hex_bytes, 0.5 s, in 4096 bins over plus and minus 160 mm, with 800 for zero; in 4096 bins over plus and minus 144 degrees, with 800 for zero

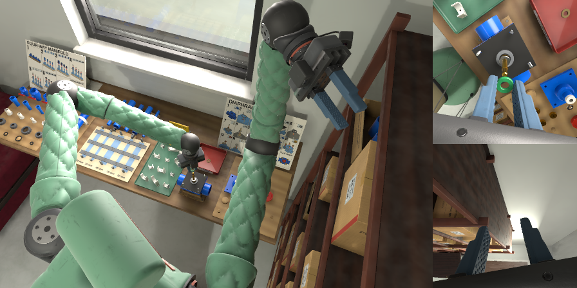R 215 391 314, 41 13 -90, 19 -98 -5, 40. L -101 1263 687, 0 100 0, 91 0 40, 21. Base. Camera 1482, 1 84 55, 100 -1 0

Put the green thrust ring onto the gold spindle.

7FF801803800800800A1C7F98028D0800800800DDA800800800
